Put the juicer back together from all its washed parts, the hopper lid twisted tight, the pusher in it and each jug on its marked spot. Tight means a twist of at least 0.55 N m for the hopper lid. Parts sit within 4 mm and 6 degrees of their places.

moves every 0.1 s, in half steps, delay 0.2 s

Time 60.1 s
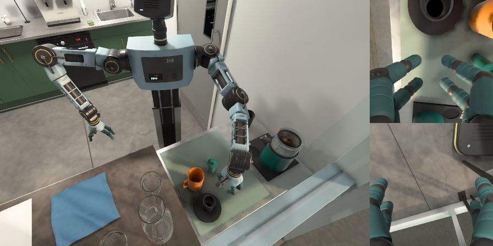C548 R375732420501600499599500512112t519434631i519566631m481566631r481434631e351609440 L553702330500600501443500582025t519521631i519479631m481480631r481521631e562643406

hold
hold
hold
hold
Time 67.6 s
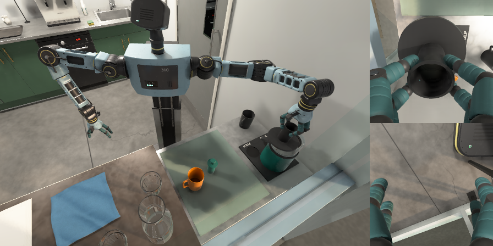C548 R367738430500600499600500499112t519434631i519566631m481566631r481434631e345613454 L626656379499600500455500589030t520522630i519476631m481477631r481524631e598625446

L544532532
L522528518
L506518509
Lt499471486i501545471m501545470r501455471
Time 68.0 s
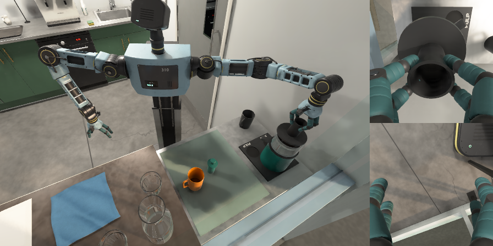C548 R367738430500600499600500499112t519434631i519566631m481566631r481434631e345613454 L638661386499600500455499589030t520522630i519476631m481477631r481524631e599624449

hold
hold
hold
hold
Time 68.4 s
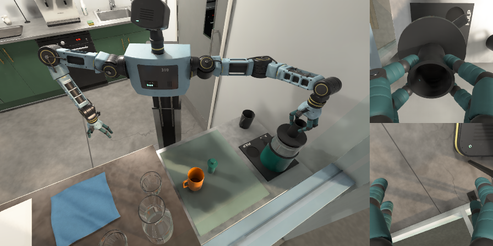C548 R367738430500600499600500499112t519434631i519566631m481566631r481434631e345613454 L639663386500600500455500589030t520522630i519476631m481477631r481524631e599624449

hold
L495498504
hold
Lt498471487i501545471m501545470r501455471
Li501545471m501545470r501455471
Li501545471m501545470r501455471
Li501545471m501545470r501455471
Li501545471m501545470r501455471
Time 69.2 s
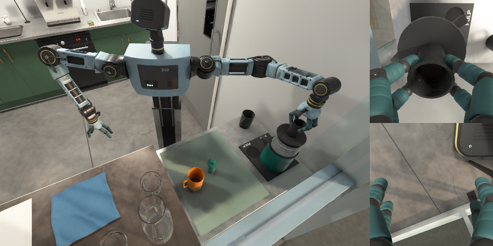C548 R367738430500600499600500499112t519434631i519566631m481566631r481434631e345613454 L638663387500600500455500589030t519523630i519476631m481477631r481524631e599624450

L500500500i501545471m501545470r501455471
L504504498499500497500i501545471m501545470r501455471
L504508498i501545471m501545470r501455471
L503510499i502545471m501545470r502455471
L499510502i502545471m502545470r502455471
L498510503i502545471m502545470r502455471
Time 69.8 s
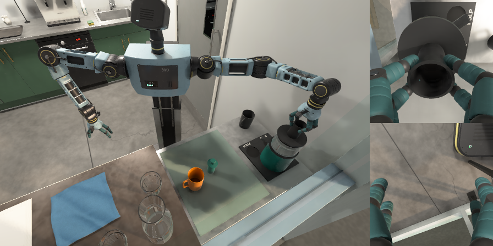C548 R367738430500600499600500499112t519434631i519566631m481566631r481434631e345613454 L639664386501600500455500589030t519523630i519476631m481477631r481524631e599624449

L498510503i502545470m502545469r502455471
L500510504i502545470m502545469r502455471
L500508504i502545470m502545469r502455471
L499498502i502545471m502545470r502455471
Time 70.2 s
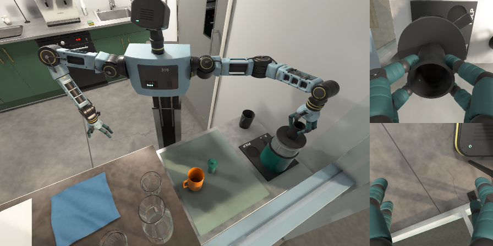C548 R367738430500600499600500499112t519434631i519566631m481566631r481434631e345613454 L639666386501600500455500589030t519523630i519476631m481477631r481524631e599624450

Li502545471m502545470r502455471
Li502545471m502545470r502455471
Li502545471m502545470r502455471
Li502545471m502545470r502455471
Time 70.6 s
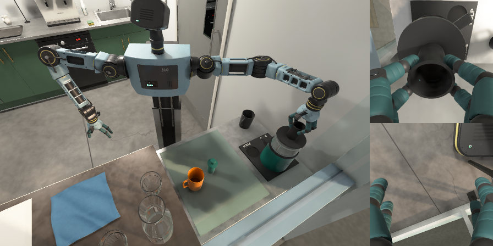C548 R367738430500600499600500499112t519434631i519566631m481566631r481434631e345613454 L639666386501600500455500589030t519523630i519476631m481477631r481524631e599624450

Lt498471487i502545471m502545470r502455471
L498498503500502500500i502545471m502545470r502455471
L498498503500514500500i502545471m502545470r502455471
L498500503500534500500i502545471m502545470r502455471
L498500503500570500500i502545470m502545470r502455471
L498500503501604498500i502545471m502545470r502455471
L498500503501624498500i502545471m502545470r502455471
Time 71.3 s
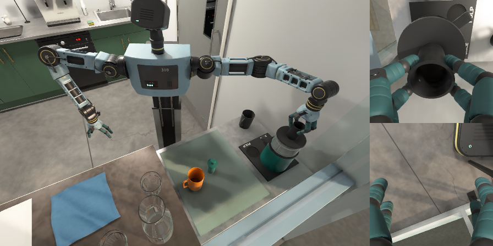C548 R367738430500600499600500499112t519434631i519566631m481566631r481434631e345613454 L639666386501600500465500594030t519523630i519476631m481477631r481524631e599624450

L498500503503632499500i502545471m502545470r502455471
L498500503503634499500i502545471m502545470r502455471
L498500503503632499500i502545471m502545470r502455471
L498498503501616498500i502545471m502545470r502455471
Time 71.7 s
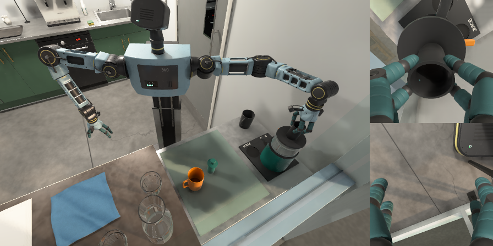C548 R367738430500600499600500499112t519434631i519566631m481566631r481434631e345613454 L639667386501600500536500593030t519523630i519476631m481477631r481524631e599623450

L498498503501596498500i502545471m502545470r502455471
L498498503501570498500i502545471m502545470r502455471
L498498503501552498500i502545471m502545470r502455471
L498496503501540498500i502545471m502545470r502455471
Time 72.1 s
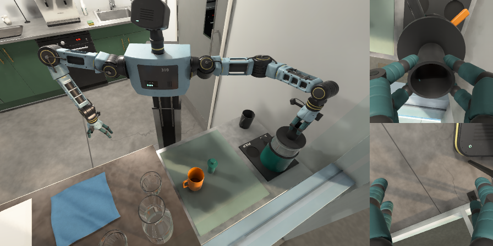C548 R367738430500600499600500499112t519434631i519566631m481566631r481434631e345613454 L639667386501600499585499552030t519523630i519476631m481477631r481524631e599623450

L498496503501534498500i502545471m502545470r502455471
L500496504501528498500i502545470m502544470r502455470
L500496504501522498500i502545470m502544470r502455470
L498498503500494500500t497472488i502545470m502543471r502455471
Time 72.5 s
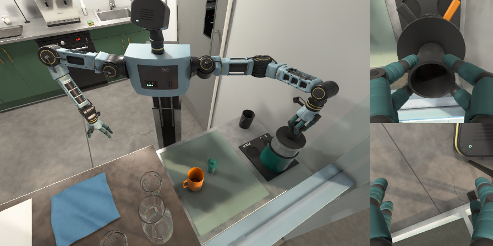C548 R367738430500600499600500499112t519434631i519566631m481566631r481434631e345613454 L639667385501600500595499533030t520522630i519476631m481478630r481524631e599623450

Li502545470m502543472r502455471
Li502545470m502543471r502455470
Lt496472487i502545470m502543471r502456471
Li503545470m503543471r503456471
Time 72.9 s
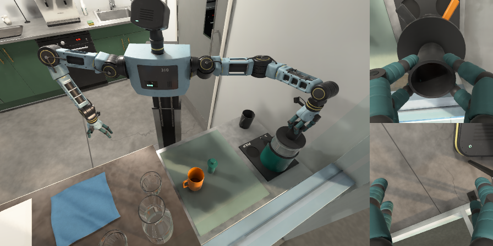C548 R367738430500600499600500499112t519434631i519566631m481566631r481434631e345613454 L639667385501600500594499535030t521523630i519476630m481478630r481523630e599623450

L500498504t499485495i502526489m502525489r502474489
Lt501500500i500499500m500501500r500499500
Lt500502500i500498500m500498500r500502500
Lt499504500i500497500m500496500r500504500
Lt499511500i500491500m500489500r500510500
Lt499518500i500483500m500481500r500518500
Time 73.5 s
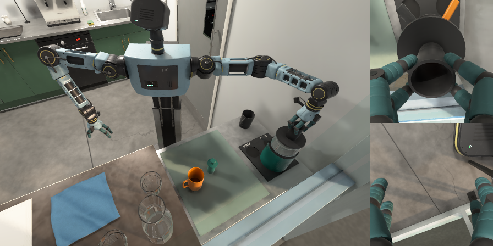C548 R367738430500600499600500499112t519434631i519566631m481566631r481434631e345613454 L639667385501600500594499534035t522525630i519473631m481476630r481526631e599623450

Lt498515501i500485500m500480500r500516500
Lt498508500i500492500m500489500r500509500
Lt498501500m500498500r500502500
Lt499499500
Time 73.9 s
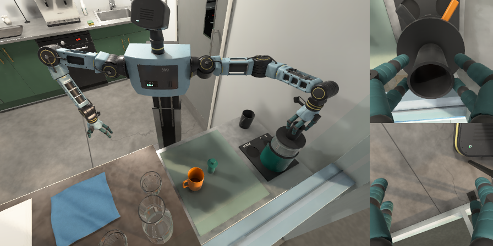C548 R367738430500600499600500499112t519434631i519566631m481566631r481434631e345613454 L639667386501600500594499534066t520541631i519459631m481458631r481541631e599623450

L499482502
L498454503
L486436501
L466434498500498500500
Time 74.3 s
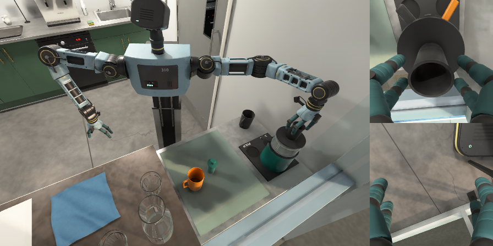C548 R367738430500600499600500499112t519434631i519566631m481566631r481434631e345613454 L639664386501600500594499534066t519541631i519458631m481458631r481542631e599624450

L435446491500492500500
L402464487500484500500
L380484485500476500500
L370504486499466502500
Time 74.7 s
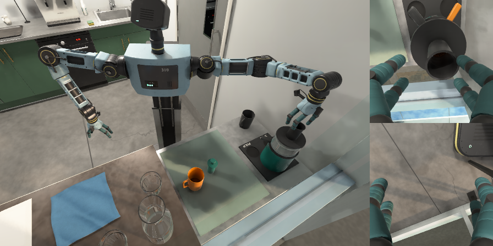C548 R367738430500600499600500499112t519434631i519566631m481566631r481434631e345613454 L630654384502600500593498538066t519541631i519458631m481458631r481541631e599623450

L368518485501458503500
L370526486500454504500
L376532485500454504500
L380538485500454504500
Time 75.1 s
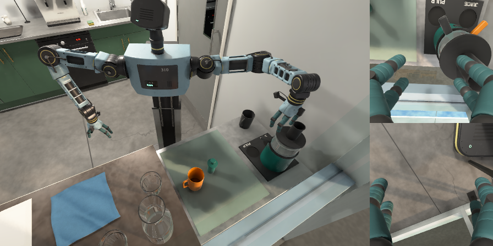C548 R367738430500600499600500499112t519434631i519566631m481566631r481434631e345613454 L608656381503600500582498557066t519541631i519458631m481458631r481541631e599620455

L383544484500454504500
L383550484500454504500
L384554483499452502500
L385558481499452502500
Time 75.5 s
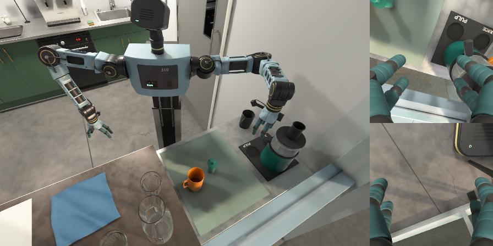C548 R367738430500600499600500499112t519434631i519566631m481566631r481434631e345613454 L588663378502600500564498577066t519541631i519458631m481458631r481541631e599622452

L387562482499452502500
L391568482498454503500
L397574484498454503500
L401578486498454503500
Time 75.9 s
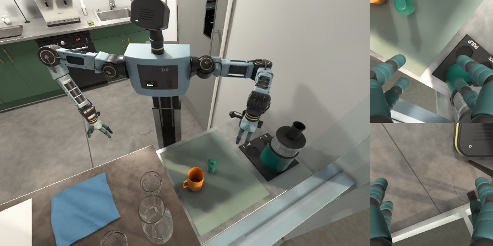C548 R366738430500600499600500499112t519434631i519566631m481566631r481434631e345613454 L569674374502600501539499592066t519541631i519458631m481458631r481541631e598628444

L404584488499456502500
L406590489499462502500e478556444
L416594491499472502500e477552450
L434590492499482502500
